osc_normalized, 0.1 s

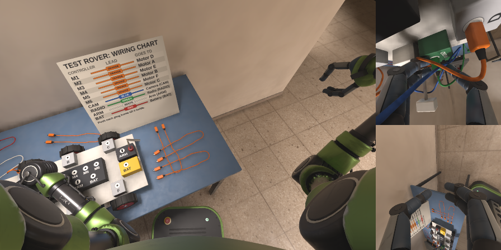R 529 -503 1167, 39 23 -89, -80 -39 -45, 24, tips 0 -22 145, 12 20 147, -12 20 146. L 170 651 937, -15 77 -61, -97 1 25, 27, tips 0 22 146, 12 -23 146, -12 -21 146. Base. Head -1 60. Camera 99 -3 1647, 50 -1 -87, -3 -100 0

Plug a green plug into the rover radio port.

[0.000, 0.000, 0.000, 0.000, 0.000, 0.000, 0.62, 0.000, 0.000, 0.000, 0.000, 0.000, 0.000, 0.000, 0.000, 0.000, 0.001, -0.015, 0.029, 0.000, 0.000, 0.000, 0.51, 0.000, 0.000, 0.000, 0.000, 0.000, 0.000, 0.000, 0.006, 0.002, 0.000, 0.000, 0.000, 0.000, 0.000]
